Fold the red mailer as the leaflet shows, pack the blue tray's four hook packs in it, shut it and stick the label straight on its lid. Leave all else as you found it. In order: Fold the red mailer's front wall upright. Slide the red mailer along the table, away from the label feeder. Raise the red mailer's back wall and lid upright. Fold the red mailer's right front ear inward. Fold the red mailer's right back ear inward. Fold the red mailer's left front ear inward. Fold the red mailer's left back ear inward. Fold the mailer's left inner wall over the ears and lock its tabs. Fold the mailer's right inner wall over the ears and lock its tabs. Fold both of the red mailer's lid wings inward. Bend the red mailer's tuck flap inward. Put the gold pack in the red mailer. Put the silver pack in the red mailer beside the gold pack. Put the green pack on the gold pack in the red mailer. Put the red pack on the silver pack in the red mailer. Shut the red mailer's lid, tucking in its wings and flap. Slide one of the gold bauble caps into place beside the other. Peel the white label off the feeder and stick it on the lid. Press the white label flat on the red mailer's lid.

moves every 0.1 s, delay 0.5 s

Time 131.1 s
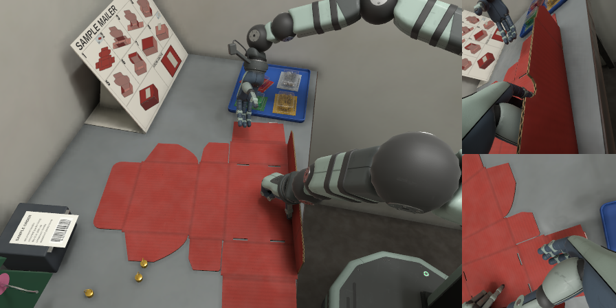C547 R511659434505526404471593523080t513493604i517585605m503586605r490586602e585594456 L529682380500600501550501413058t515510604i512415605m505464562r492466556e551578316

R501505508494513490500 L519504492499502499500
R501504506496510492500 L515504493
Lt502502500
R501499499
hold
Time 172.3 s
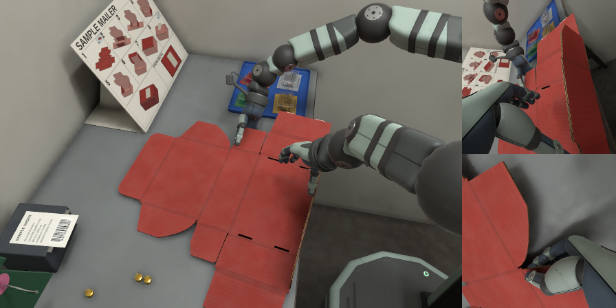C547 R504674421472514405490598518000t513535603i517545604m504543605r489541602e586606456 L536656380487599496532500405081t513510603i518413605m503410606r490410602e554568300

L500524502
L499524503
L498523503
L498520501
L499512500
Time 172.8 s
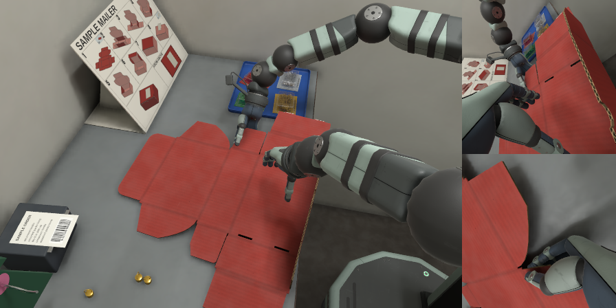C547 R504674421472515405490598518000t514535603i518546604m504543605r489541602e586606456 L527660378487599497519500402081t513510603i518413605m503410606r490410602e552573298

hold
hold
hold
hold
hold
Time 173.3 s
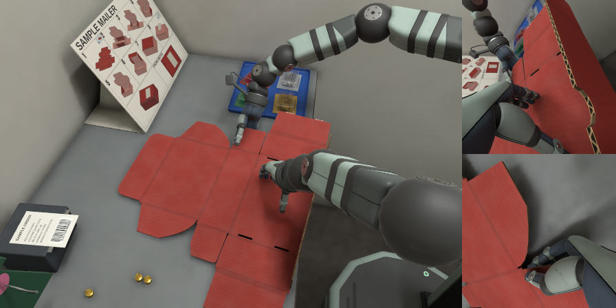C547 R504674421472515405490598518000t513534603i518545604m504543605r489541602e586606456 L526672379487599497519499402081t513510603i518413605m503410606r490410602e549581302

L501498499
hold
L501499500
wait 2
Rt499521490i499492497 L506504502501496499500
R502499499500500501500t498520490i500493497 L511508504501492497500
